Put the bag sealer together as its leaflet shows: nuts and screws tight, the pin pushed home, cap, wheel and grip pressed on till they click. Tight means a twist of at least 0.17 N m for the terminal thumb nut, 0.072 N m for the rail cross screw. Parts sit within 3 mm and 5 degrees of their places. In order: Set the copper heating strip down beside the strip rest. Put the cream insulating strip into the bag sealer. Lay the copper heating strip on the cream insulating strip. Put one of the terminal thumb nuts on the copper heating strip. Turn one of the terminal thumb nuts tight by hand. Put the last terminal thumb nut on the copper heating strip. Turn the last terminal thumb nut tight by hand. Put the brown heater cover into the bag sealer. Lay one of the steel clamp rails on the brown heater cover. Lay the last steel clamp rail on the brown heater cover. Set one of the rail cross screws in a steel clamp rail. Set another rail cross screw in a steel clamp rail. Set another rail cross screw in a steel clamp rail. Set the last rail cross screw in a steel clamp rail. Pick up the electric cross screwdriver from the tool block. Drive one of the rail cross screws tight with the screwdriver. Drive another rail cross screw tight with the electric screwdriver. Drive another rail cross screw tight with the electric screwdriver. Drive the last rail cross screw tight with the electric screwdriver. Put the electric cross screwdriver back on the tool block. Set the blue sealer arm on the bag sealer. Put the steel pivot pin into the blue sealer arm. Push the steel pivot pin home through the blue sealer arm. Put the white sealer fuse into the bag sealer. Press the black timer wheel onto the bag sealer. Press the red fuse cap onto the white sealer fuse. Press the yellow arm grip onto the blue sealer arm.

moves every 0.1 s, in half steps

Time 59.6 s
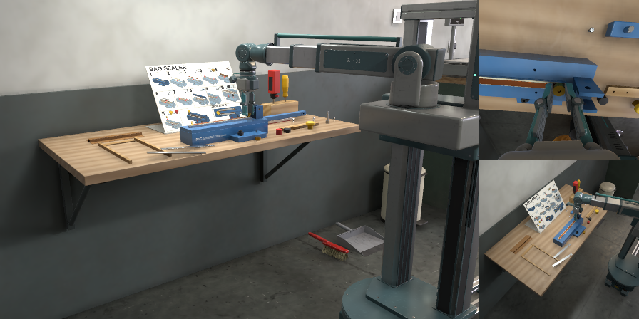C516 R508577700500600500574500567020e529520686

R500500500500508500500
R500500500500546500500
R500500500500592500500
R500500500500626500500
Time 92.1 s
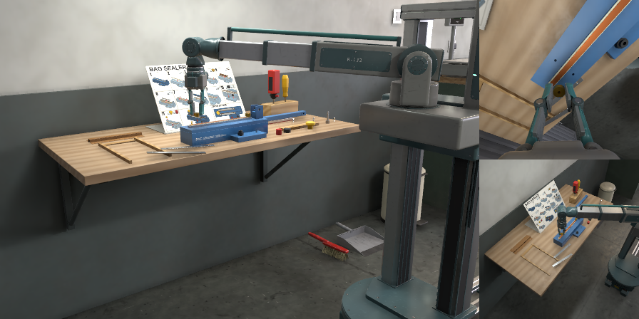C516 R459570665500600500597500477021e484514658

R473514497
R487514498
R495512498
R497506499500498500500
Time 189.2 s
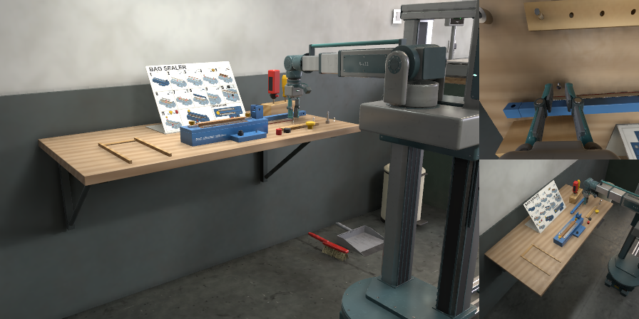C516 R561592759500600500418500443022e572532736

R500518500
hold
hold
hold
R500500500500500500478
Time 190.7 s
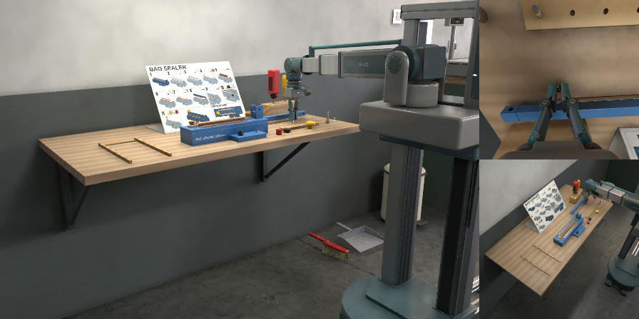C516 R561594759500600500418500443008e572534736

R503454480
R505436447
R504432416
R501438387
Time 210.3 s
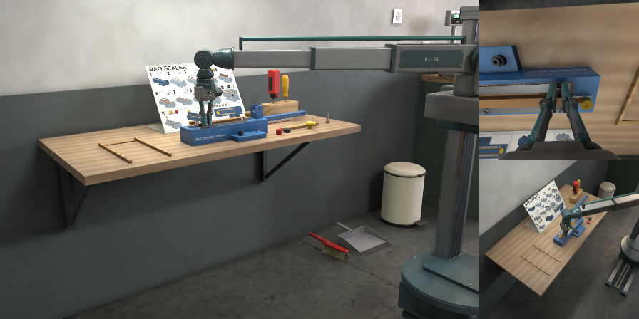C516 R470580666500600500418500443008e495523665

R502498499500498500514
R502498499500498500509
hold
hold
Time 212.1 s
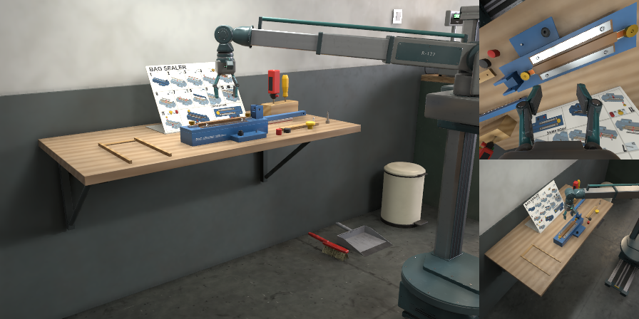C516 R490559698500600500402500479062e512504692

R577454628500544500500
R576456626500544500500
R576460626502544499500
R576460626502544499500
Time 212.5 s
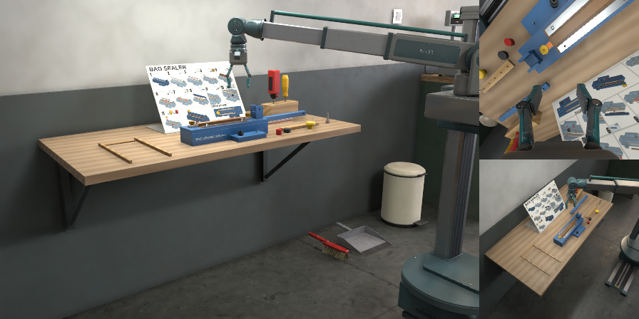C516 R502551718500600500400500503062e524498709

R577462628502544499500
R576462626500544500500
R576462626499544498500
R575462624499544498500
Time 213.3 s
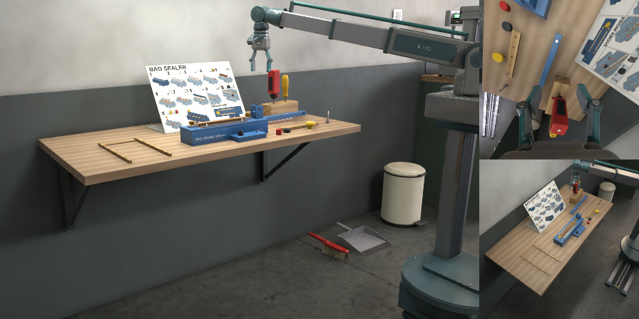C516 R526539758500600500414500550062e546487745

R575468630500546500500
R571470630500544500500
R561482614500538500500
R549494591500530500500
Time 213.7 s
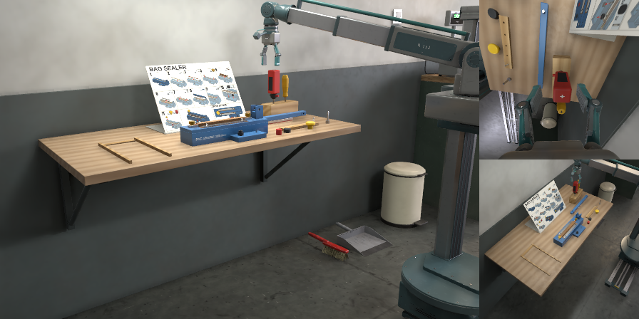C516 R537535777499600499428500569062e556483763

R531506557
R516512528501510497500
hold
R501506502
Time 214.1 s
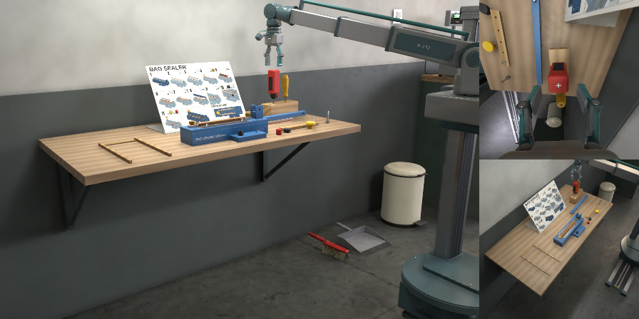C516 R540536783500600500432501574062e559484769

R500502500500500500500
hold
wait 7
R500518500
R500534500
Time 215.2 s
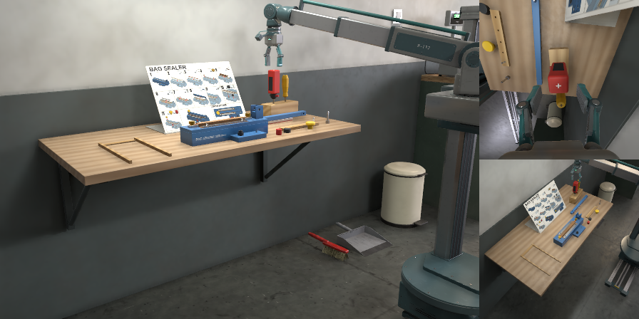C516 R540537783500600499432500573062e559485769

R501550502
R501554502501500502500
R503554501
R503554501
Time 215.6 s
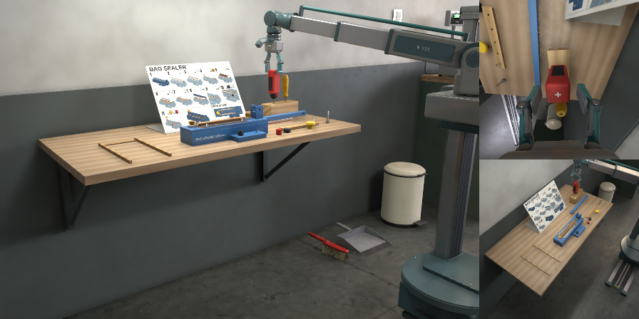C516 R540545783500600500432500573062e560492769

R502548499
R502540499
R502528499
R500518500
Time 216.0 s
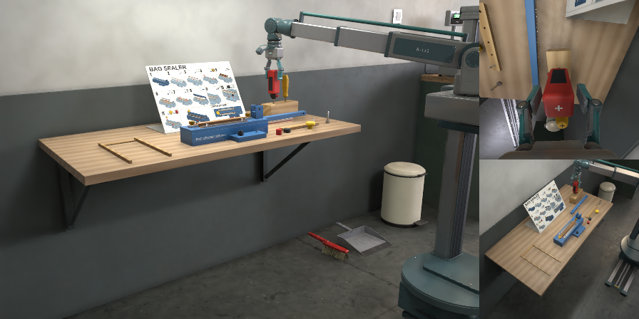C516 R541552783499600500432500573062e561498769

R500508500
hold
hold
R500500500500500500468
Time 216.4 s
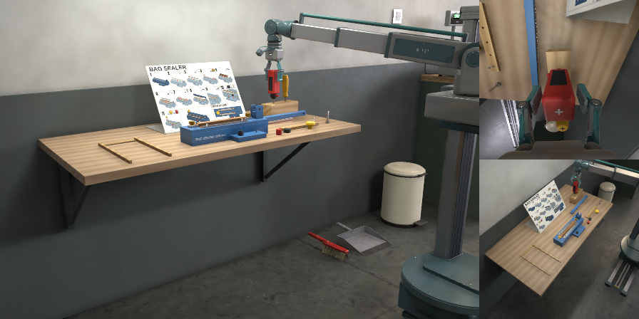C516 R541553783499600500432500573062e561499769

hold
hold
hold
hold
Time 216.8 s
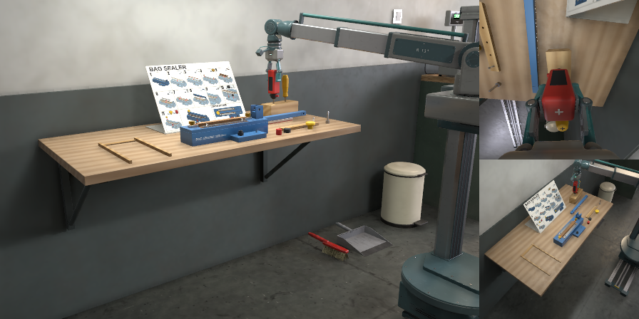C516 R541553783499600500432500573041e561499769

hold
hold
hold
R499472498
R501442497
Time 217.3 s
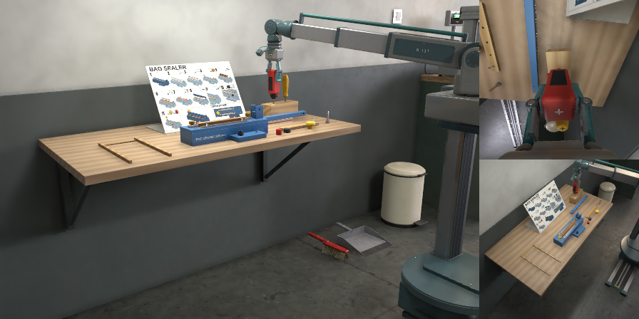C516 R541553783499600500432500573041e561499769

R501400496
R497374492
R472378474
R443396452500498500500
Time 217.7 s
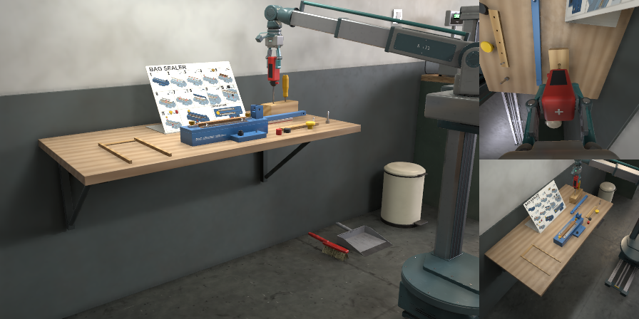C516 R540536782499600500432500574041e560484768

R412428431
R395454418500496500500
R389474408500496500500
R391486401500496500500
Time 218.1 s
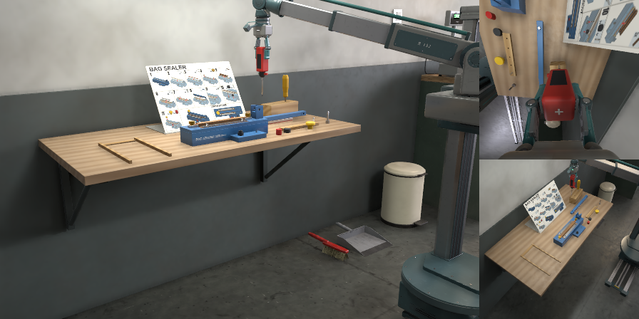C516 R525526770500600500431500572041e545475758

R393492395500496500500
R396494392500496500500
R398498392500496500500
R400498389500496500500
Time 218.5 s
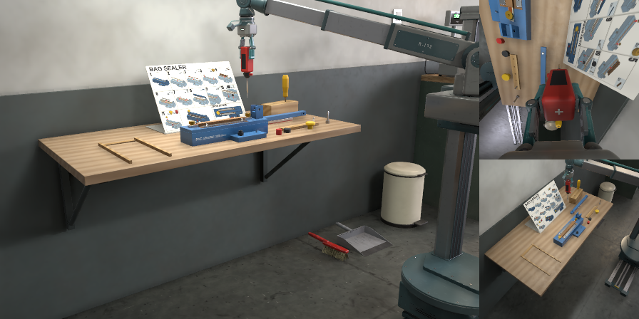C516 R508526753500600500429500571041e529474743

R401500386
R404498383500496500500
R407500380498496501500
R410502377498496501500
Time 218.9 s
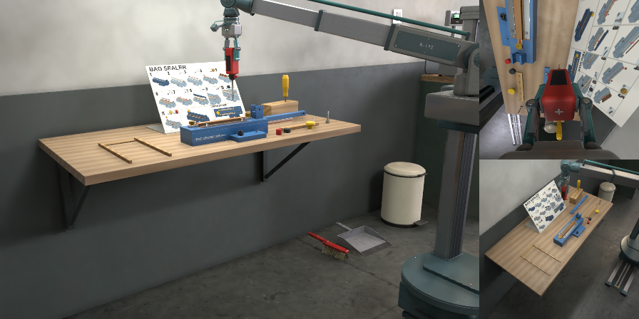C516 R492526735500600500428500569041e514474727

R416506375498496501500
R421508373500496500500
R426510369500496500500
R430512366500496500500
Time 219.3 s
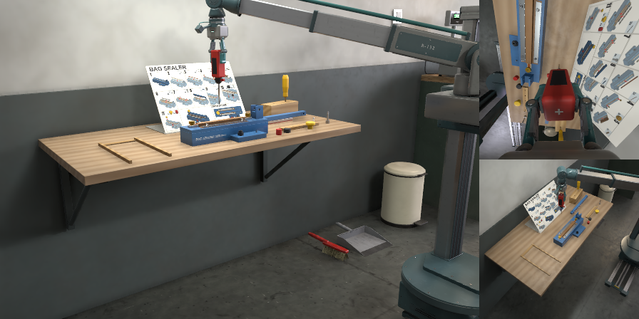C516 R479527715500600500426500568041e502475709

R433512364500496500500
R438514365500496500500
R447514366500496500500
R455514372498496501500
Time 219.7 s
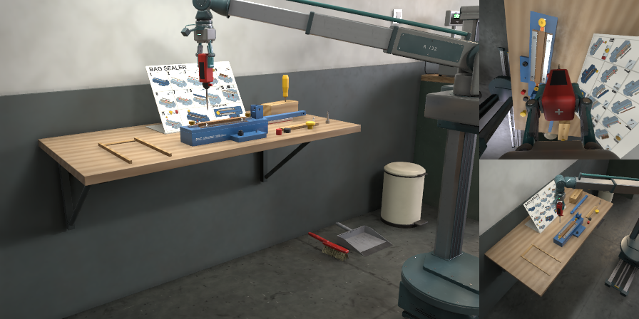C516 R468530693501600500425500566041e491478690

R466514391498496501500
R477514417
R487514445
R492512465
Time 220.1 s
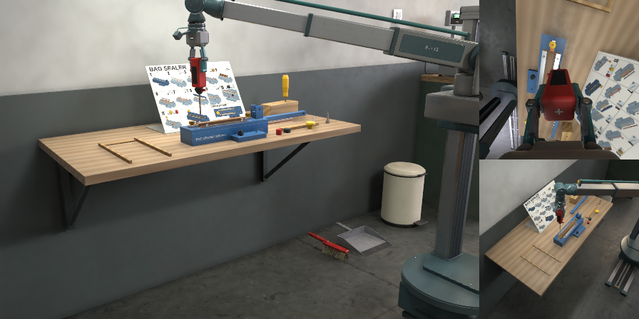C516 R463533678500600500424501565041e487480677

R497510480
R499510492
R501506497
hold
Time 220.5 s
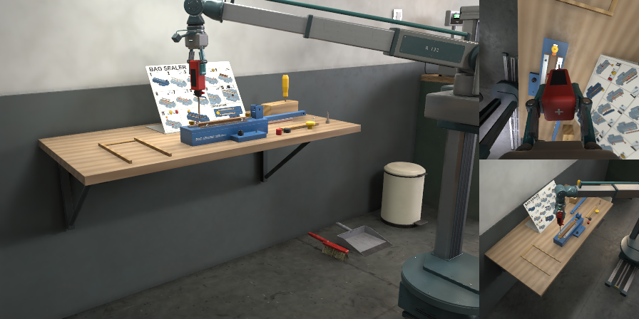C516 R463535675500600499424501565041e487482675

hold
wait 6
R500502500
R499508498501498502500
R501512497
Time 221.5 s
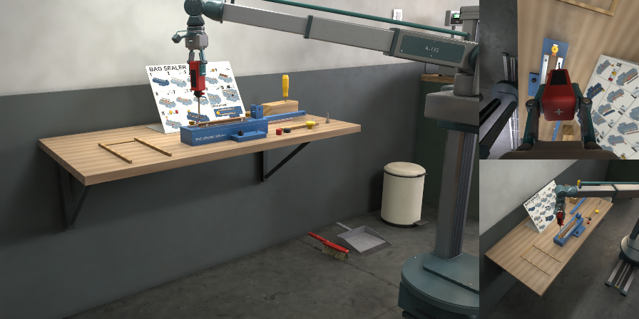C516 R463535675500600499424501565041e487482675

R501514497
R504514499
R502514499
R502512499
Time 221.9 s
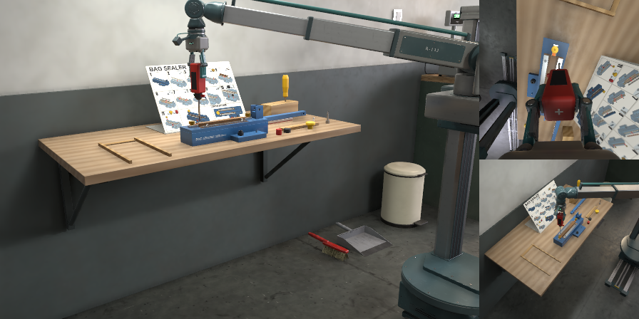C516 R463537675500600500423500564041e487484674

R499514498
hold
hold
hold
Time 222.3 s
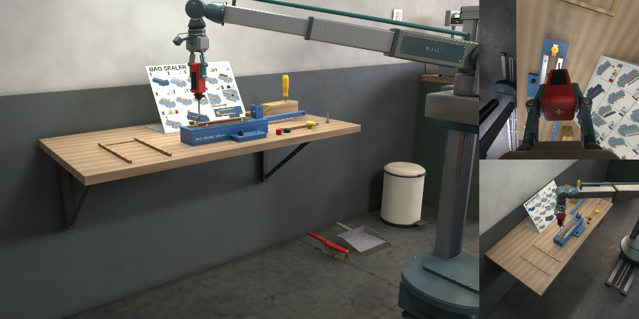C516 R463537675499600500423499564041e487484674

hold
R498512501
hold
R498512501
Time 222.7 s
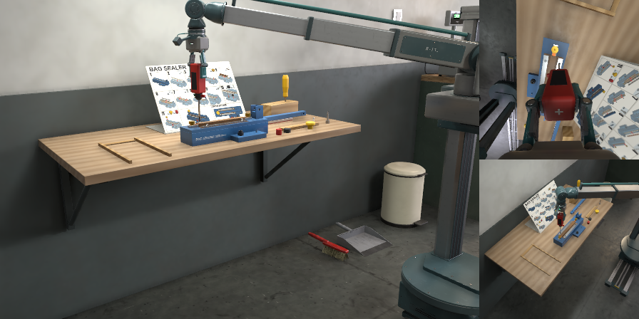C516 R463537675499600500423500564041e487484674

hold
hold
R498514501
hold
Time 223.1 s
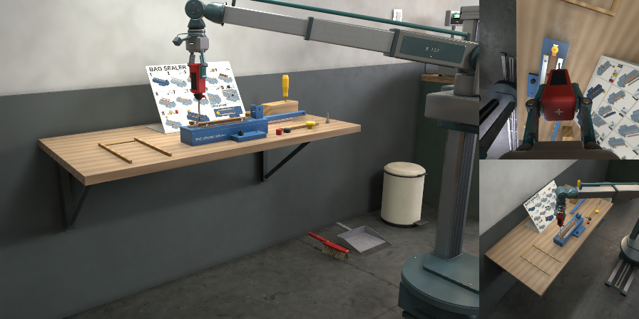C516 R463537675500600500423500564041e487484674

hold
hold
hold
hold
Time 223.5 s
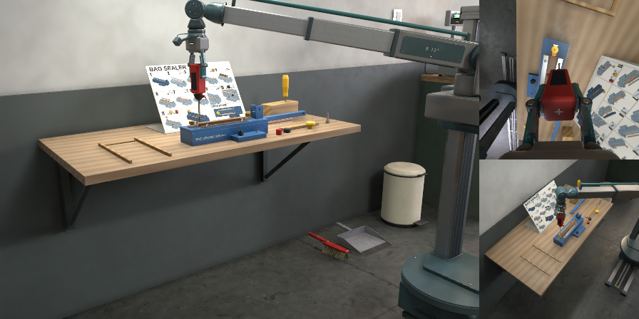C516 R463538675500600500423500564041e487485674

hold
hold
R500514500
hold
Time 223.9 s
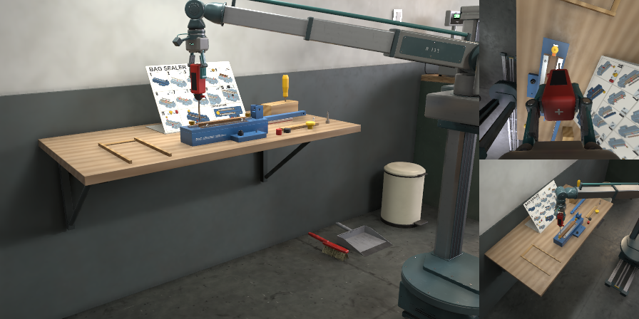C516 R463538675500600500423500564041e487485674

hold
hold
R497514499
hold
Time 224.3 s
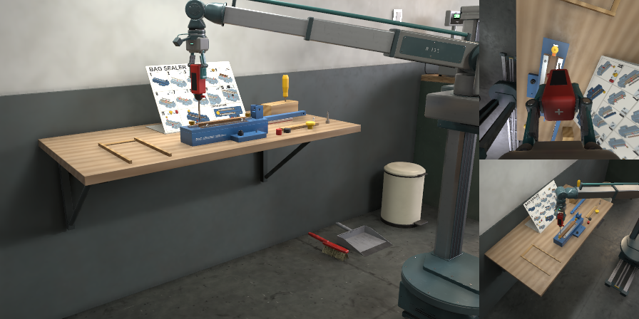C516 R463538675499600500423500564041e487485674

hold
R498514501
hold
R498514501
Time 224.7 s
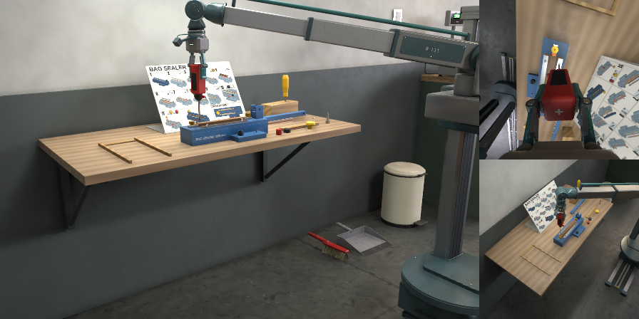C516 R463538675500600500423500564041e487485674

hold
hold
hold
hold
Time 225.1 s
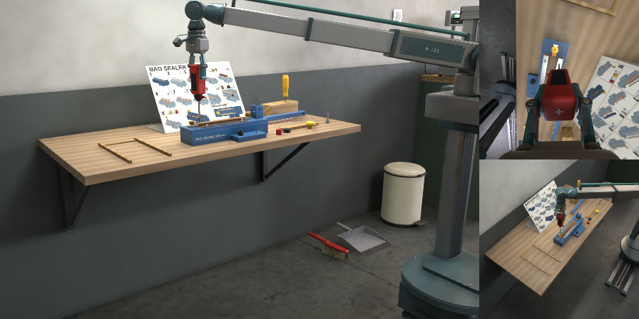C516 R463538675500600500423500564041e487485674

R498512501500502500500
hold
hold
hold
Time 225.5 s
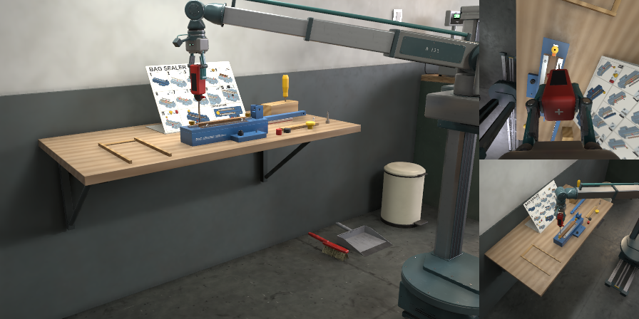C516 R463538675500600500423500564041e487485674

hold
hold
hold
R500512500
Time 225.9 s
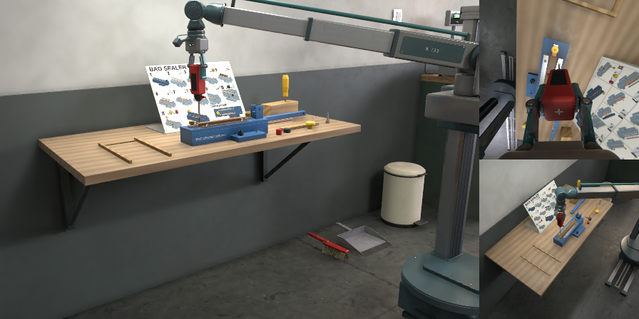C516 R463538675500600500422500562041e487485674

hold
hold
R499490498
R503468501
R520446514
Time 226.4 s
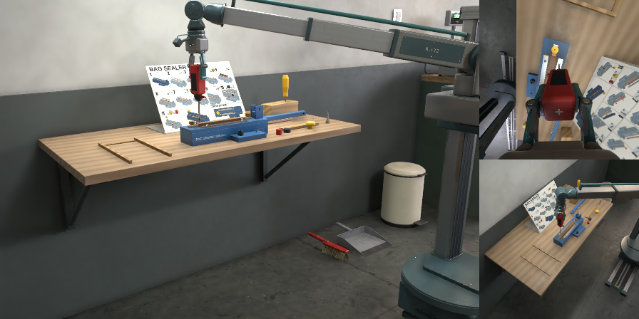C516 R463538675500600500422500563041e487485674

R545428531
R579422555
R607426577
R606482577
